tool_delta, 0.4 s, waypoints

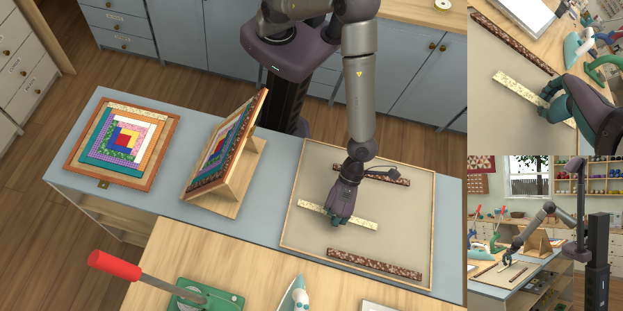R 320 987 309, 0 100 0, -31 0 -95, 16, tips 15 31 124, 23 62 125, 6 62 125, -10 41 58, -21 40 52. Base. Camera 1894, 1 89 45, 100 -1 0

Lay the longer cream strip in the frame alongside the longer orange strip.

R500501462500500500485t500506499i500497499m500498499r500501499l500501499 B500500500
